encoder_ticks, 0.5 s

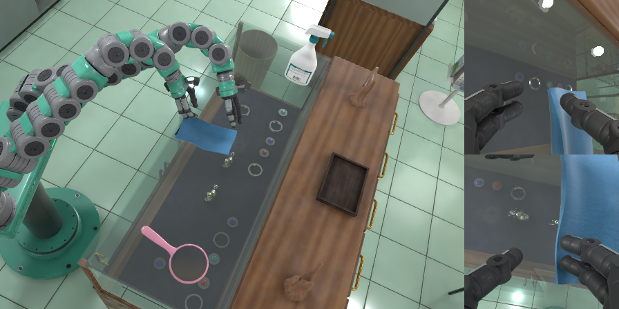R joints -23 17 -10 1 -15 34 127, 712 167 39, 52 -15 -84, -6 -99 13, 37, tips 0 -28 145, 12 26 146, -12 26 147. L joints -1 21 9 -2 40 34 86, 866 151 37, 39 -65 -65, -22 -76 62, 36, tips 0 27 146, 12 -26 147, -12 -26 147. Camera 774 -664 1134, 8 52 -85, 98 11 16
1785,2241,1930,2063,1882,2438,3498,37,0,-28,145,12,26,146,-12,26,147,2037,2292,2147,2028,2508,2435,3025,36,0,27,146,12,-26,147,-12,-26,147

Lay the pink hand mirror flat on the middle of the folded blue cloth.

1786,2230,1933,2071,1890,2437,3492,67,0,-45,145,12,43,147,-12,43,147,2122,2293,2101,2019,2550,2440,3066,35,0,26,146,12,-26,147,-12,-26,147
